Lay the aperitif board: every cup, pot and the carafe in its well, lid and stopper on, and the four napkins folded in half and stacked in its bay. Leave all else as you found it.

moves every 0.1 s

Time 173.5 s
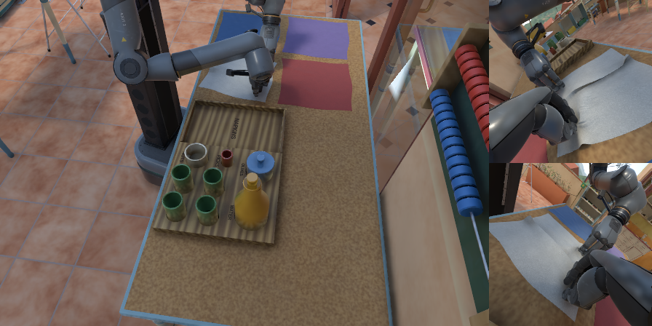C555 R513705472500600501514499599006t516536624i525560626m506557624r487540567e426655440 L520705510500600499514501599000t517457622i524445624m506447623r487459561e494651616

Rt501500500 Lr500499498
Rt501500500i499491496 Lt500502500i500500501
Ri500502501 Lt500502501m500499501r500500501
Rt501497501i500505502 L501503501t500502501i500498501r500500502
R499506497499500501500t501500500 Li500498500r500500503
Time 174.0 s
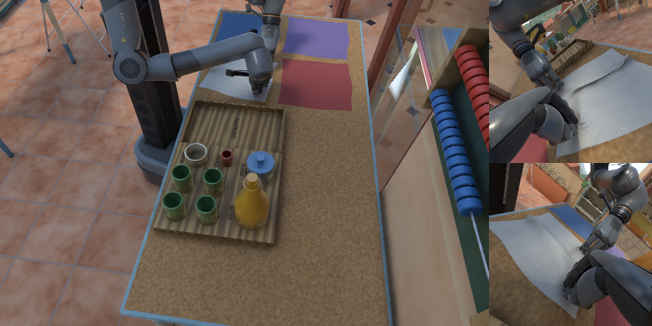C555 R513705471500600500514500599001t517539623i524555624m506558624r487540567e425655440 L520705510500600499514501599000t517460623i524446624m506446624r487459561e494651616

Rt501505499i500501500m500496499r500500498 L501503501i500499500r500500503
R499505496t501509497i500497499m500494498r500500497 L501503503r500501503
R498505494r500500497 L501503504
R498505494t501505498m500497499r500500497 L501504505
R498505493t500492503i500501501m500504502r500500503 L501504506r500500501
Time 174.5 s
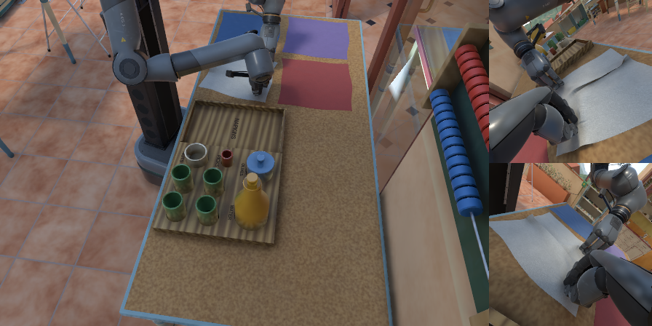C555 R513705470500600500514500599000t517544621i524557624m506553623r487541563e425655440 L520705511500600499514501599000t517460623i524443625m506446624r487460564e494650617

R498505492t500492503i500501501 L502504507t500501500
R498505491m500503501 L502505508i500503499r500500501
R498505492i500497499r500500501 L502505508
R498505492t500499500 L501505509t500503501i500504499m500497501r500500502
R498505492i499492498 L501505508i500505498m500497500
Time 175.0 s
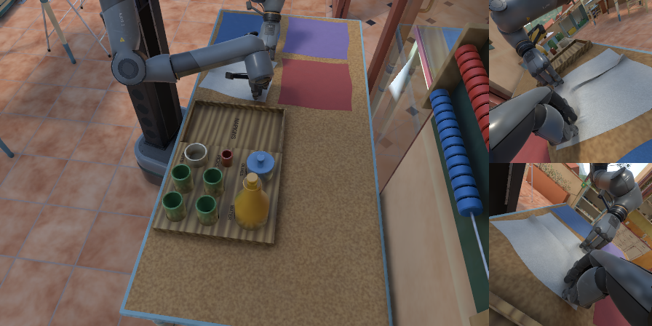C555 R512705468500600501514499599007t517537624i525564626m506557624r487540567e425654439 L521704514500600498514502599005t517462623i525438626m506444625r487460566e493649620

R498505493i499490497 L501505507i499506498m500498500
R498505494i499489497 L501505506i499508497
R498505494i499488496
Ri499488496 L501505503i499508498
Ri499487496 Li499509498
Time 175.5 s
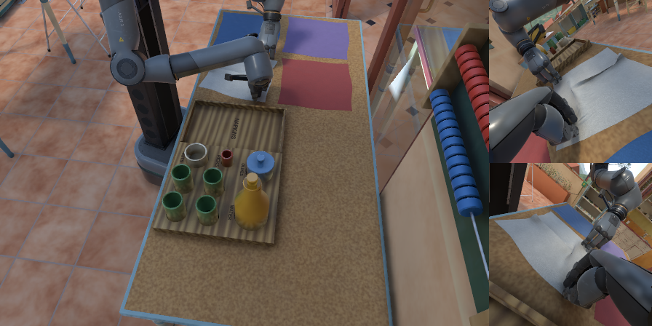C555 R512705466500600500514500599000t517539623i524553623m506557624r487540567e425654439 L521705515500600499514501599003t517463623i524443624m506443624r487460567e493648621

Ri500499500 Lt500501500
Ri500504502
Rt500497501i500505502
R500503498t500496501 L501504502i500504498
R500500499m500499500 L501500502t500501500
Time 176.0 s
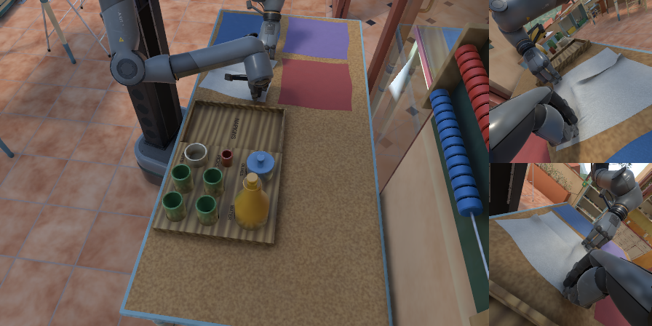C555 R512705466500600500514500599001t517539623i524555624m506558624r487540567e425654438 L521705515500600499514501599003t517463623i524444624m506443624r487460567e493648621

R500496499t500495501i500503500 L501495503
R499489501t500499500 L500487502i500499500
R496484504500499500500t500501500i500501500 L496482501i500496501
R488487511 L487486503501500500500i500496502
R479493517 L477492504
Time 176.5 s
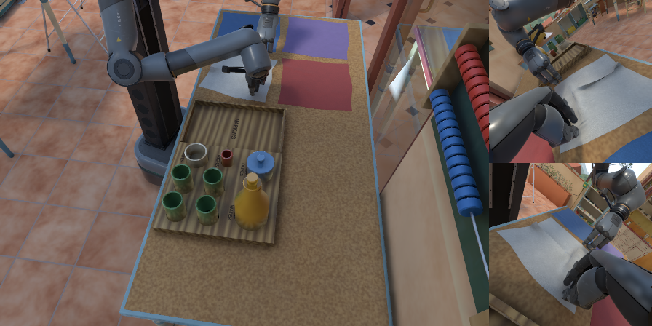C555 R508700469500600499513501599005t517536624i524558625m506557624r487540567e423654438 L517698517500600501514499599004t517464623i524443625m506443624r487460567e493647623

R472497522 L469497505
R467499525e471504508 L464499506
R465499527e469504510 L463500507
R466500528e470501509 L464500507
R468500526e473499508 L466500506
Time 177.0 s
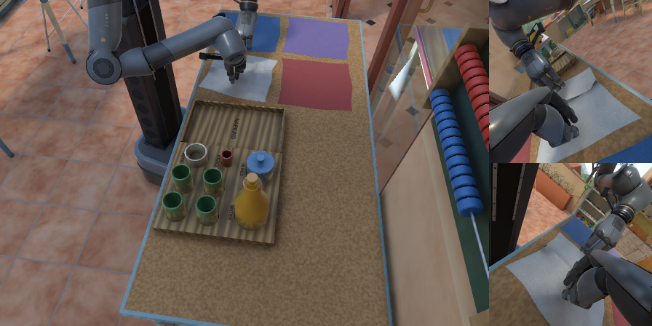C555 R491699483500600499514501599004t517536624i524558625m506557624r487540567e407655441 L499698520500600501514499599004t517464623i524443625m506443624r487460567e482647629

R471500523e475498507 L469500505
R475501520e479498507 L473501504
R479502516 L476501503
R485505512 L482505503
R491509508 L488509502
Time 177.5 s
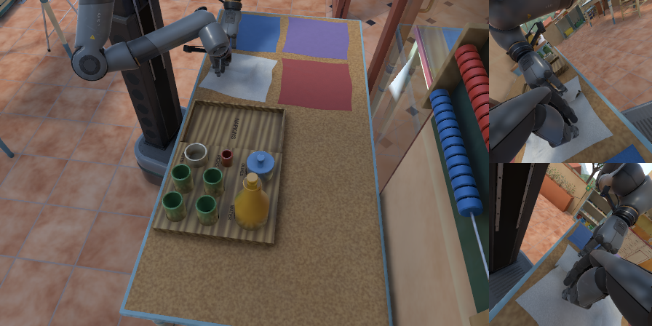C555 R479701492500600499513501599004t517536624i524558625m506557624r487540567e396654445 L486699523500600501514499599004t517464623i524443625m506443624r487460567e473647632

R496510503 L495510501
R498508501 L499508500e494502499
R499507500 L500507500
R500506500 L499507500
R500505500 L499506500
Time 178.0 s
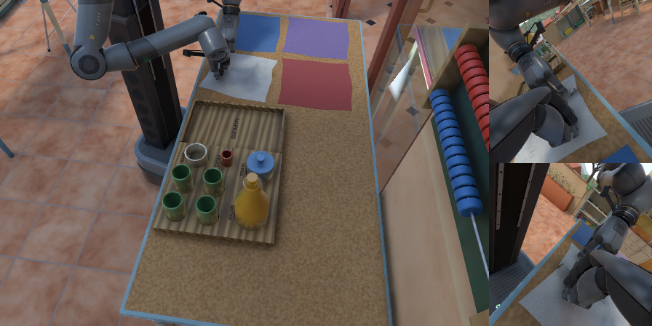C555 R478705493499600499513501599004t517536624i524558625m506557624r487540567e394654446 L485704523500600501514499599004t517464623i524443625m506443624r487460567e470648632

R500504500 L500505500
R500504500 L501504500
L500503500
R500503500 L500502500
hold
Li500499500
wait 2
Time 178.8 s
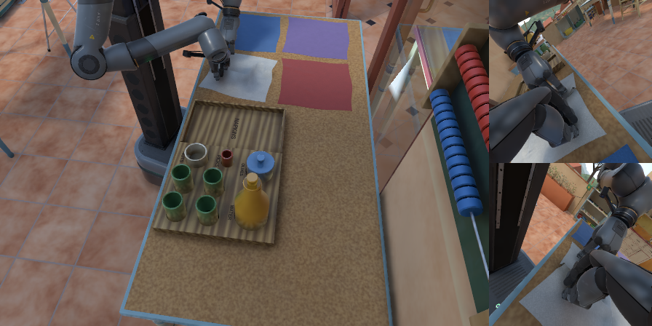C555 R478705493499600499513501599004t517536624i524558625m506557624r487540567e394654446 L485705522500600500514500599004t517464623i524443624m506443624r487460567e470648632

R500503499t499500499
Lt500499500i500499500
R500503498
R500502496 Li500498500
R500502494m500501500
R499503493t501500501i500498500
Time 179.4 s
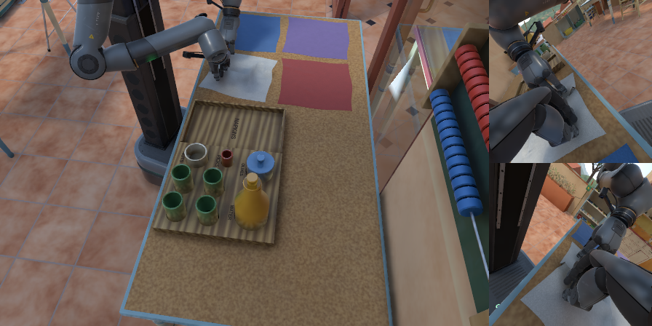C555 R478705492499600500513501599006t516536623i525560625m506557624r487540567e394654445 L485705523500600500514500599004t517463623i524442624m506443624r487460567e470648632

R499503492
R499503491 Lt501500500
R499504490i499493498 Li500500501
R499504489i499492498
R499504489i499491497 Lm500501500
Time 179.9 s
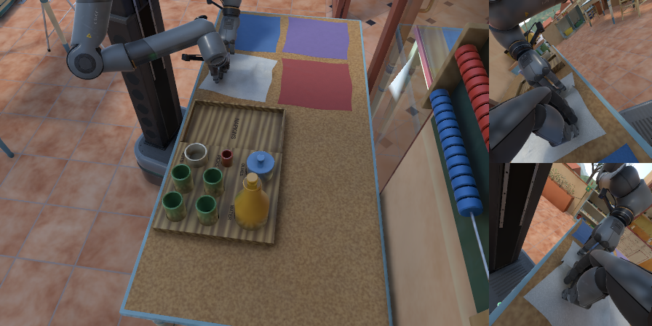C555 R478705489500600500513500599006t517536624i525561626m506557624r487540567e393652444 L485705523500600500514500599004t517463623i524443625m506443624r487460567e470648632

R498504490i499491497
R498504491i499491497 Lt499500500
R499503492
R499503493i500498499m500499500 Li500499500
R499503493t499496500
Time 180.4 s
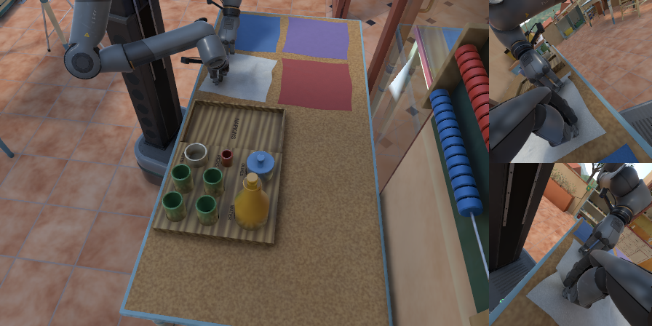C555 R478705486500600499513501599001t517539623i524555624m506558624r487540567e393651443 L485705523500600500514500599004t517463623i524443625m506443624r487460567e470648632

Ri500498499
R499503495t499495501i500498500
Rm500498500
R499503497i500503501
Rm500497500
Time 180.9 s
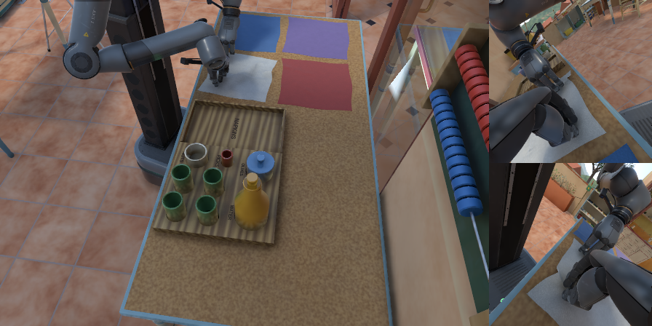C555 R478705485500600499513501599005t516536623i524555624m506559625r487540567e392651442 L485705523500600500514500599004t516463623i524443625m506443624r487460567e470648632

Ri500503501
Rm500497500
Rm500496499
Rt500500501
R499503496e499502503
R499503495m500499500
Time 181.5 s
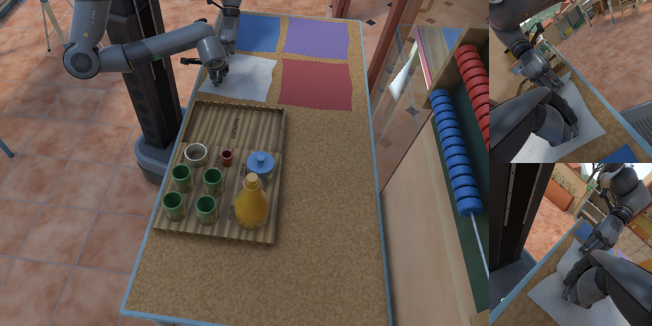C555 R478705484500600499513501599003t516537624i524558625m506555624r487540567e392651443 L485705523500600500514500599004t516463623i524443625m506444624r487460567e470648632

R499503494t501498500m500502500 Lm500499500
R498504493i500498499
R498504492
R498504491t500501499i500494498
R498504491
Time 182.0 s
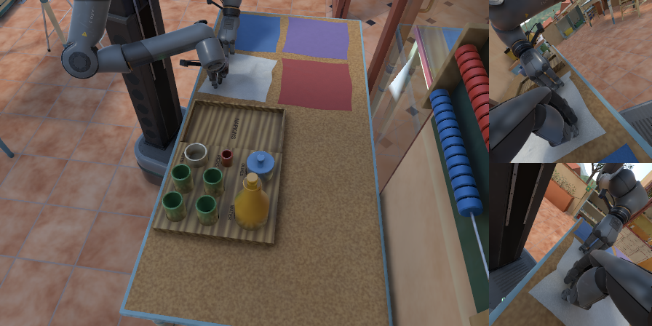C555 R477705482500600500513500599008t517535624i525562626m506557624r487540567e391651442 L485705523500600500514500599004t517463623i524443625m506443624r487460567e470648632

Ri499492498
R499504494i499490497
R499499494i499489496 L500497500
R499494494i499487496 L501491500
R500486500i500497499 L504485499i500501500
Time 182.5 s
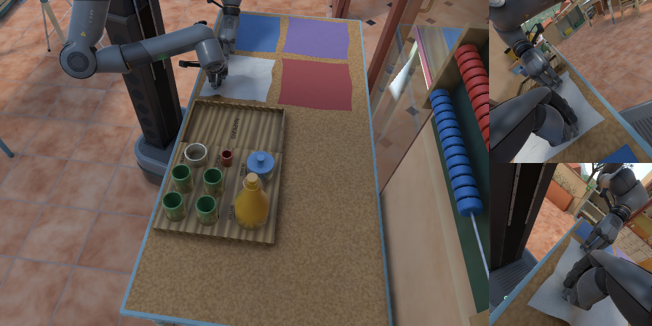C555 R477704480499600499513501599002t517537623i524553623m506557624r487540567e391650441 L485703523500600501514499599004t517463623i524442625m506443624r487460567e470648632

R500481505i500503502 L506482499
R501486506i500505502 L505486500
hold
R500499500
hold
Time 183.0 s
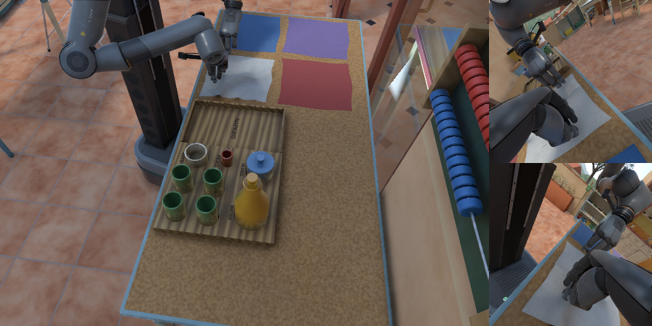C555 R477698482499600499513501599004t517537623i524557624m506557624r487540567e391649441 L487698522500600501514499599004t516463623i524443625m506443624r487460567e473647632

Rt499497500i500503500m500503500 Lt500502500i500498500m500499500
Rt499492500i501509500m500508500 L503500499t500508500i501492500m500493500
Rt500488500i501512500m500512500 L506500498t500512500i501488500m500488500
L511500496
L516500494m500495500
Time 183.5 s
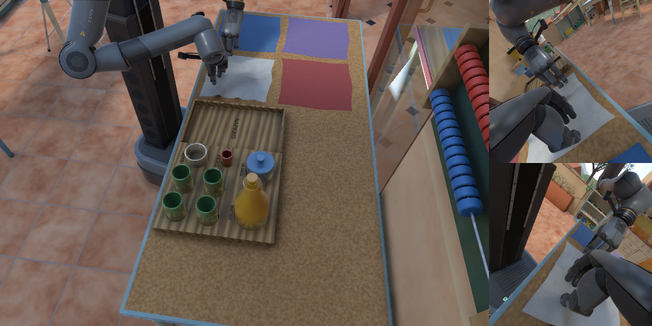C555 R477698482499600499513501599023t517527623i525567624m506567624r487540567e391649441 L489698522500600501514499599022t516472623i525434625m506434624r487460567e475648631

R500501501 L522499492
R500500502 L528499490499500500500
R500499511 L532499486
R500499522 L535499482
R499499524501501500500 L531500474
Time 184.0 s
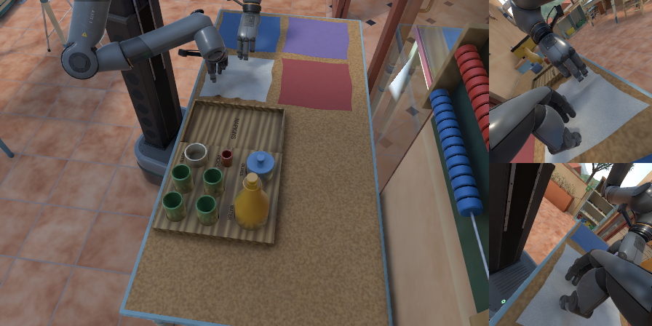C555 R477698485499600499513501599029t517524623i526569624m506569624r487540567e392651442 L503697516500600500514500599028t516475623i526431625m506431624r487460567e486650624

R499499519 L524500467
R499500512 L518500466
R500500506 L515501468
R500502507 L513502472
R500503511 L511503477
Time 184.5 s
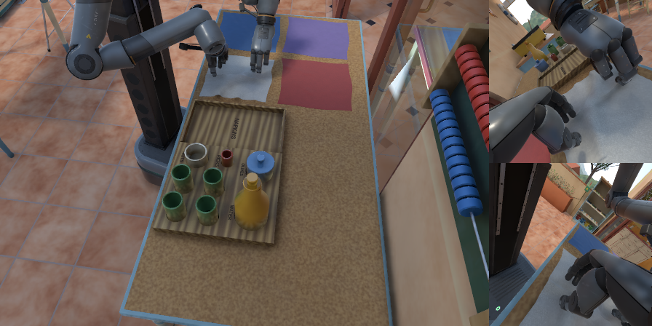C555 R477699493499600500514500599029t517524623i526569624m506570624r487540567e393652444 L515698497500600500514500599028t516475623i526431625m506431624r487460567e497654607

R500506512e501505508 L508506484499500499500
R500510510 L505509490
R500510506 L502509495
R500507502 L500507499
R500506501 L500506500
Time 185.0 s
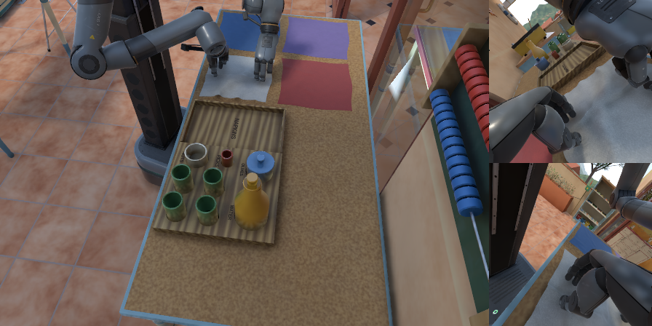C555 R477703497499600500514500599029t517524623i526569624m506570624r487540567e394654447 L518702492501600500514500599028t516475623i526431625m506431624r487460567e498655601

R499506501 L500507500
R499505500 L500506500
R500505500 L500504501
R500504500 L500503500
R500502500 L500503500
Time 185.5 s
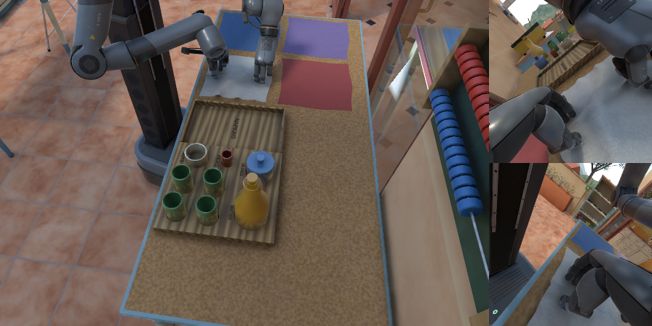C555 R477705497499600500514500599029t517524623i526569624m506569624r487540567e393654447 L518704492501600499514500599028t516475623i526431625m506431624r487460567e498656601

R500502500t500502500i500499500m500499500
Rt500508499i500496499m500496499r500500498
Rt501514497i499494499m500494498r500500497
Rt501514497i499494499r500500497
Rt501509499m500498500r500500497 Lt501500500
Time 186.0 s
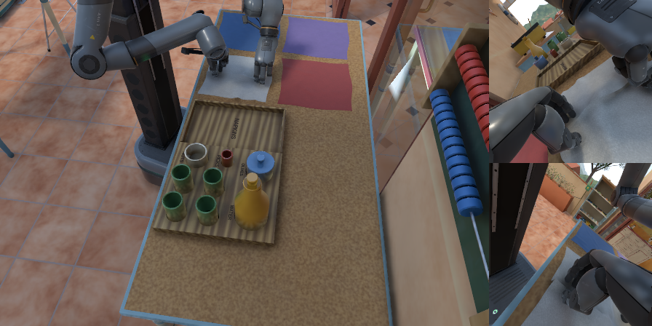C555 R477706497499600500514500599011t518536621i525564623m506564622r487540564e393654447 L518705492501600499514501599028t516476623i525431625m506431624r487460567e498656601

Rt500500501i500499500r500500497 Li500499500
Rt499496501m500500501r500500497
Rt499496501i500500501r500500497
Rt500496501m500500501r500501498
Rt500497501r500501500
Ri500501501m500501501 Lt500504500i500495500m500496500
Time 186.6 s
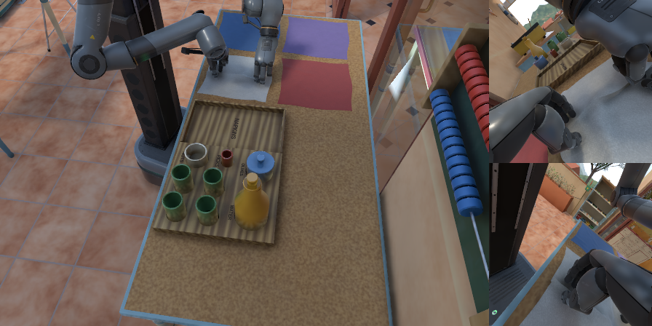C555 R477706498499600500514500599014t517532622i525563624m506564624r487541560e393654447 L518705492501600499514501599028t517476623i526431624m506431624r487460567e498656601

Rt500492501i501506501m500506501r500500503 Lt500511500i501489500m500491500
Rt499484501i501515501m500515501r500499505 Lt500512500i501488500
Rt499479501i502520500m500519500r500499505 Lt500511500i501490500m500494500
Rt500481500i502519500m500517500r500499504 Lt500504500i501493500m500496500
Rt500485500i501515500m500513500 Lt500499500
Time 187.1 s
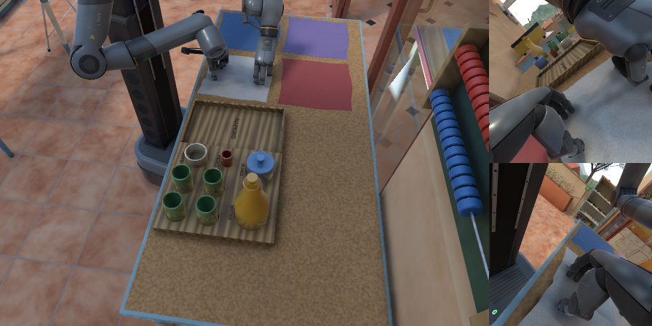C555 R477705498500600500514500599048t517516623i527580625m506581624r487540566e393654447 L518705492501600499514501599050t517487623i527419624m506422624r487460567e497656601

Rt500487499i501509499m500508500r500500501 Lt500497501m500497501
Ri501508499m500506500 Lt500493500i500502500m500502500
Rt500500501 Lt501485498i499507500m500506499r500500497
Rt500503501i500500501m500502501 Lt502476495i499513499m500510497
Rt501514500i499492501m500494500r500500498 Lt502477495i499513499m500511498r500500497
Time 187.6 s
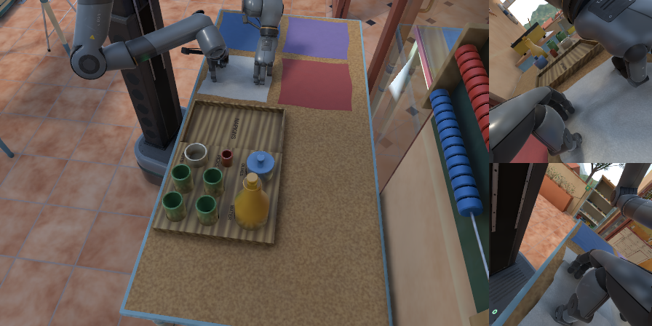C555 R477705497500600500514500599063t517507624i527588624m506587624r487540567e393654447 L517705492501600499514501599031t518473622i526423624m506428623r487460564e497656601

Rt501525497i499485500m500487499r500500497 Lt500490498i499509499r500500497
Rt503537492i498480498m500481497r500500497 Lt499500501m500503501r500500497
Rt502528493i499483497m500485497r500500497 Lt499505502i500502500r500500497
Rt499483503i500504501m500506502r500500503 Lt499506502i500501500m500500501r500500497
Rt498469506i502517502m500515503 Lt500505502i500501501m500500501r500499498
